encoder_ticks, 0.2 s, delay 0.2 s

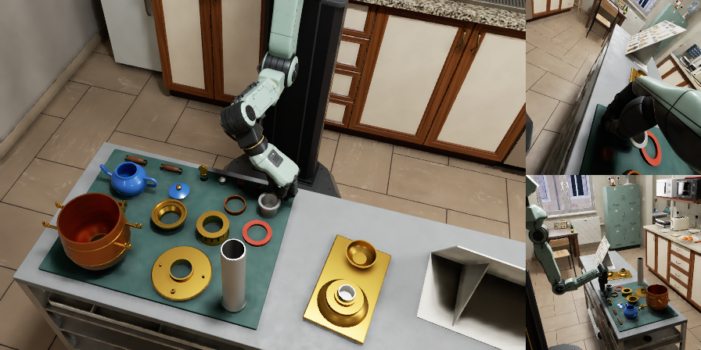R joints 1 3 108 37 -102 -70, 473 116 39, 0 0 -100, 17 99 0, 1, tips 20 44 148, 31 62 150, 8 66 150, -13 49 72. Torso joints 691. Base. Camera 1274 299 1093, -61 -18 -77, -33 94 4
2062,2084,3276,2473,888,1248,1,20,44,148,31,62,150,8,66,150,-13,49,72,691,0,0,2048

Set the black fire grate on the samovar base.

2058,2093,3306,2477,862,1277,0,21,53,146,30,58,148,8,62,148,-13,51,68,691,0,0,2048
